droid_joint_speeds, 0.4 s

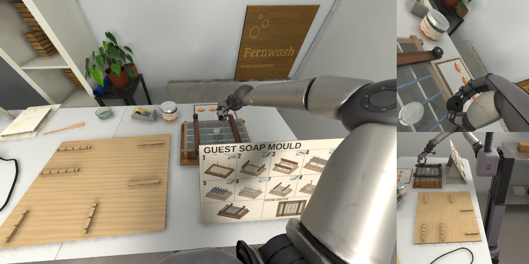R joints 141 30 21 95 121 24 -157, 587 -166 134, 0 0 -100, 97 23 0, 21, tips 13 21 104, 20 56 105, 5 53 105, -9 37 47. Torso joints 842. Base. Head -6 49. Camera 129 -9 562, 66 -6 -75, -10 -100 0

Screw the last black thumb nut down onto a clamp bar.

[0.02, -0.03, -0.01, 0.02, -0.01, -0.01, 0.04, 0.93, -0.003, 0.001, 0.002, 0.000, 0.000, 0.000, 0.000, 0.000, 0.000, 0.000, 0.000, 0.000, 0.000, 0.105, -0.187, 0.000, 0.00, 0.00]
